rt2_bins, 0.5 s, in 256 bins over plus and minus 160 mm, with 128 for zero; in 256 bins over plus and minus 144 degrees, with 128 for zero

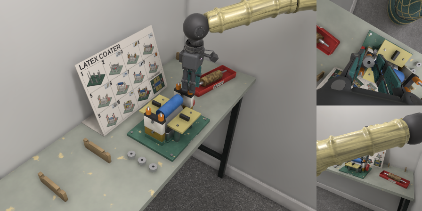R 641 -465 176, 0 0 -100, 9 100 0, 34. Base. Camera 432 397 792, 29 -72 -63, -93 -37 0

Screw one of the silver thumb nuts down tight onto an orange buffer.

0 128 128 128 128 128 124 254 128 128 128
